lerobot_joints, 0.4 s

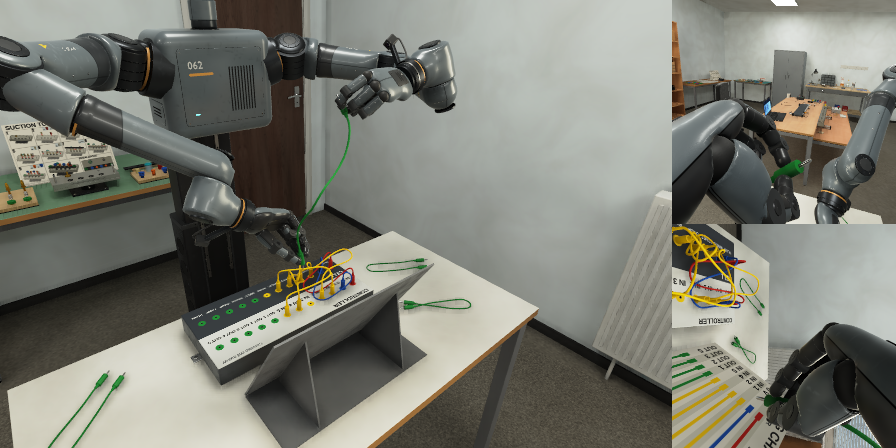R joints 78 68 -101 120 136 -6 -120, 500 -45 309, 63 36 -69, -49 87 1, 5, tips 17 34 124, 24 56 125, 6 56 125, -13 42 57. L joints 61 65 -57 88 -28 59 148, 524 46 600, -46 -61 -65, -55 77 -33, 0, tips 18 -33 107, 25 -56 109, 6 -44 66, -13 -42 58. Torso joints 901. Base. Camera 1104 -448 763, -68 57 -46, 63 77 2
{"right_j1.pos": 78.0, "right_j2.pos": 68.1, "right_j3.pos": -101.3, "right_j4.pos": 120.1, "right_j5.pos": 136.3, "right_j6.pos": -6.0, "right_j7.pos": -120.3, "right_grip.pos": 5, "right_thumb_x.pos": 16.9, "right_thumb_y.pos": 34.5, "right_thumb_z.pos": 124.0, "right_index_x.pos": 24.3, "right_index_y.pos": 56.2, "right_index_z.pos": 124.7, "right_middle_x.pos": 5.6, "right_middle_y.pos": 55.8, "right_middle_z.pos": 125.2, "right_ring_x.pos": -13.5, "right_ring_y.pos": 42.0, "right_ring_z.pos": 56.9, "left_j1.pos": 60.9, "left_j2.pos": 64.8, "left_j3.pos": -56.8, "left_j4.pos": 88.3, "left_j5.pos": -27.6, "left_j6.pos": 59.4, "left_j7.pos": 148.2, "left_grip.pos": 0, "left_thumb_x.pos": 17.7, "left_thumb_y.pos": -33.4, "left_thumb_z.pos": 107.1, "left_index_x.pos": 24.7, "left_index_y.pos": -55.8, "left_index_z.pos": 108.8, "left_middle_x.pos": 5.6, "left_middle_y.pos": -44.0, "left_middle_z.pos": 65.7, "left_ring_x.pos": -13.4, "left_ring_y.pos": -42.0, "left_ring_z.pos": 58.2, "t1.pos": 900.7, "forward.pos": 0.0, "left.pos": 0.0, "turn_left.pos": 0.0}

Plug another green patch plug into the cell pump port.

{"right_j1.pos": 82.0, "right_j2.pos": 72.5, "right_j3.pos": -103.2, "right_j4.pos": 125.3, "right_j5.pos": 136.0, "right_j6.pos": -5.4, "right_j7.pos": -118.5, "right_grip.pos": 0, "right_thumb_x.pos": 17.4, "right_thumb_y.pos": 44.8, "right_thumb_z.pos": 121.1, "right_index_x.pos": 24.3, "right_index_y.pos": 51.8, "right_index_z.pos": 123.2, "right_middle_x.pos": 5.6, "right_middle_y.pos": 49.0, "right_middle_z.pos": 122.3, "right_ring_x.pos": -13.2, "right_ring_y.pos": 41.2, "right_ring_z.pos": 57.5, "left_j1.pos": 53.1, "left_j2.pos": 67.5, "left_j3.pos": -53.8, "left_j4.pos": 88.4, "left_j5.pos": -31.3, "left_j6.pos": 58.3, "left_j7.pos": 130.0, "left_grip.pos": 0, "left_thumb_x.pos": 19.0, "left_thumb_y.pos": -37.2, "left_thumb_z.pos": 105.4, "left_index_x.pos": 24.8, "left_index_y.pos": -52.0, "left_index_z.pos": 106.4, "left_middle_x.pos": 5.6, "left_middle_y.pos": -44.0, "left_middle_z.pos": 65.6, "left_ring_x.pos": -13.2, "left_ring_y.pos": -41.2, "left_ring_z.pos": 58.8, "t1.pos": 900.7, "forward.pos": 0.0, "left.pos": 0.0, "turn_left.pos": 0.0}
